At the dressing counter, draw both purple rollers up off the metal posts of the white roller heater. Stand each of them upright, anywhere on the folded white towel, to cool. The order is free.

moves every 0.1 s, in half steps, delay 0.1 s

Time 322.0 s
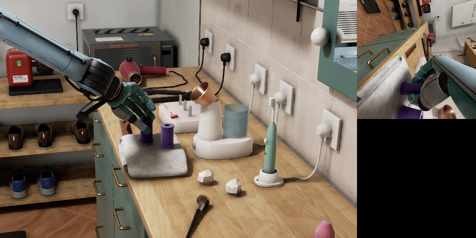C520 R479647634565574517475500597028t517532648i525577649m504578649r485572645l467575630e359552572

Rt500499500i500501500m500501500r500501500l500501500
Rm500501500
R500498500t500500499i500501500r500502500l500502500
R500496500t500499500i500502500m500502500r500503500l500503500
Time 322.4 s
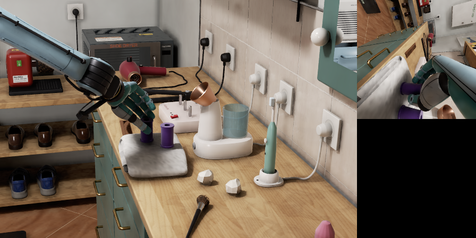C520 R479647634565574517475500597032t517530648i525579649m504579649r485573645l467575630e358552572

R500490500t500495500i500507500m500506500r500507500l500507500
R500474500t500491500i500509500m500509500r500511500l501511500
R498454500t501490500i500511500m500511500r500512500l500515500
R491426496t501489500i500511500m500511500r500513500l501514499
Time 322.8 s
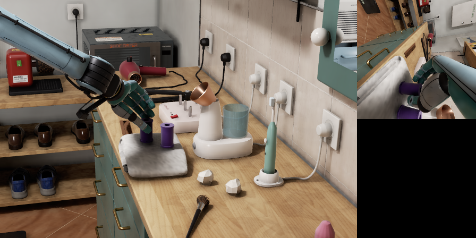C520 R479645634565574517475500597042t517525648i525585649m504585649r485580645l467583630e358552572

R476406493t500489500i500511500m500511500r500514500l501512500
R451398485t500490500i500510500m500510500r500515500l500512500
R427404478t500494500
R410416474
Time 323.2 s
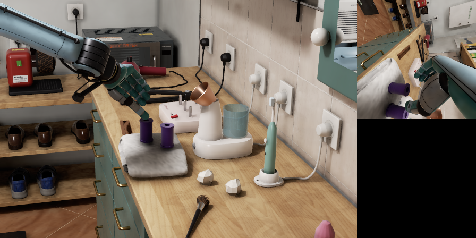C520 R475633633565574517475500597070t517512648i525599650m504599649r485598645l468601630e350552570

R407428473
R420444476
R438458482
R462474488
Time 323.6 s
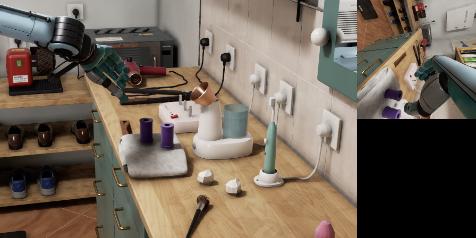C520 R460619629565574517475500597075t518509648i525602649m504602649r485603645l467605630e329555564

hold
hold
hold
hold
